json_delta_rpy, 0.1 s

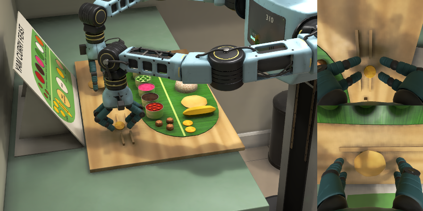R 557 -294 37, 0 0 -100, 17 99 0, 112, tips 19 -66 131, 19 66 131, -19 66 131, -19 -66 131. L 581 11 22, 1 7 -100, 98 -17 0, 33, tips 18 25 109, 19 -24 109, -19 -25 109, -19 24 109. Base. Camera 911 1238 843, -29 -81 -51, -93 36 -3

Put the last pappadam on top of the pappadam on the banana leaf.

{"right": {"position": {"x": 0.1, "y": -0.2, "z": -1.5}, "grip": 0.90, "thumb": {"thumb_x": 0.0, "thumb_y": 10.0, "thumb_z": 0.0}, "index": {"index_x": 0.0, "index_y": -10.0, "index_z": 0.0}, "middle": {"middle_x": 0.0, "middle_y": -10.0, "middle_z": 0.0}, "ring": {"ring_x": 0.0, "ring_y": 10.0, "ring_z": 0.0}}, "left": {"position": {"x": -0.2, "y": -0.5, "z": -1.3}, "grip": 0.20, "thumb": {"thumb_x": 0.0, "thumb_y": -7.0, "thumb_z": 0.0}, "index": {"index_x": 0.0, "index_y": 6.0, "index_z": 0.0}, "middle": {"middle_x": 0.0, "middle_y": 7.0, "middle_z": 0.0}, "ring": {"ring_x": 0.0, "ring_y": -6.0, "ring_z": 0.0}}}
